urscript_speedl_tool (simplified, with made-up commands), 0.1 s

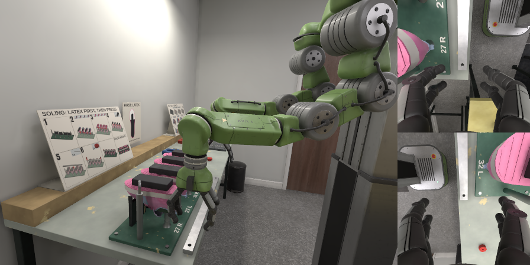R 107 288 887, 1 100 0, -97 0 25, 126, tips 19 -74 147, 18 74 147, -18 74 147, -18 -74 147. L -1 320 446, 0 100 0, 97 0 -25, 70, tips 18 43 147, 18 -43 147, -18 -42 146, -18 43 147. Base. Camera 1219, 1 18 98, 100 -5 0

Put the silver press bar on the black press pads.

right: speedl(in_tool([0.004, -0.004, 0.086, 0.00, 0.00, 0.00]), a=5)
right: rq_move(0)
right: set_thumb([0.000, 0.000, 0.000])
right: set_index([0.000, 0.000, 0.000])
right: set_middle([0.000, 0.000, 0.000])
right: set_ring([0.000, 0.000, 0.000])
left: speedl(in_tool([0.000, 0.000, 0.000, 0.00, 0.00, 0.00]), a=5)
left: rq_move(113)
left: set_thumb([0.000, 0.000, 0.000])
left: set_index([0.000, 0.000, 0.000])
left: set_middle([0.000, 0.000, 0.000])
left: set_ring([0.000, 0.000, 0.000])
set_base([0.000, 0.000, 0.00])
